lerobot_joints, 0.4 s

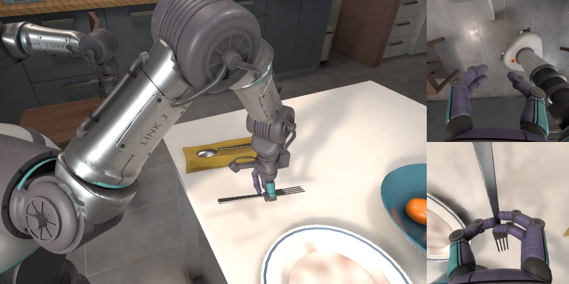R joints 153 28 -23 110 -23 -35 -50, 276 -357 801, 1 -2 -100, 81 58 -1, 0, tips 0 -8 84, 8 6 86, -8 -1 82. L joints 112 17 78 92 111 85 -72, 330 24 867, 0 0 -100, -82 -58 0, 26, tips 0 19 96, 8 -18 96, -8 -19 96. Torso joints 183. Camera -131 -426 1220, 75 32 -58, 38 -92 -2
{"right_j1.pos": 153.4, "right_j2.pos": 27.9, "right_j3.pos": -22.6, "right_j4.pos": 110.4, "right_j5.pos": -23.4, "right_j6.pos": -34.9, "right_j7.pos": -49.8, "right_grip.pos": 0, "right_thumb_x.pos": 0.0, "right_thumb_y.pos": -7.8, "right_thumb_z.pos": 84.0, "right_index_x.pos": 7.6, "right_index_y.pos": 6.2, "right_index_z.pos": 86.3, "right_middle_x.pos": -7.6, "right_middle_y.pos": -1.2, "right_middle_z.pos": 82.3, "left_j1.pos": 112.4, "left_j2.pos": 16.6, "left_j3.pos": 78.5, "left_j4.pos": 92.5, "left_j5.pos": 111.3, "left_j6.pos": 84.5, "left_j7.pos": -72.2, "left_grip.pos": 31, "left_thumb_x.pos": 0.0, "left_thumb_y.pos": 18.5, "left_thumb_z.pos": 95.8, "left_index_x.pos": 7.6, "left_index_y.pos": -18.4, "left_index_z.pos": 96.5, "left_middle_x.pos": -7.6, "left_middle_y.pos": -18.6, "left_middle_z.pos": 96.4, "t1.pos": 183.2}

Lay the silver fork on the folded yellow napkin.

{"right_j1.pos": 144.5, "right_j2.pos": 19.7, "right_j3.pos": -11.6, "right_j4.pos": 101.2, "right_j5.pos": -18.3, "right_j6.pos": -38.0, "right_j7.pos": -42.4, "right_grip.pos": 0, "right_thumb_x.pos": 0.0, "right_thumb_y.pos": 0.1, "right_thumb_z.pos": 80.0, "right_index_x.pos": 7.6, "right_index_y.pos": -5.8, "right_index_z.pos": 78.3, "right_middle_x.pos": -7.6, "right_middle_y.pos": -2.5, "right_middle_z.pos": 81.5, "left_j1.pos": 112.4, "left_j2.pos": 16.6, "left_j3.pos": 78.5, "left_j4.pos": 92.5, "left_j5.pos": 111.3, "left_j6.pos": 84.5, "left_j7.pos": -72.2, "left_grip.pos": 31, "left_thumb_x.pos": 0.0, "left_thumb_y.pos": 18.6, "left_thumb_z.pos": 95.7, "left_index_x.pos": 7.6, "left_index_y.pos": -18.5, "left_index_z.pos": 96.5, "left_middle_x.pos": -7.6, "left_middle_y.pos": -18.7, "left_middle_z.pos": 96.3, "t1.pos": 183.2}
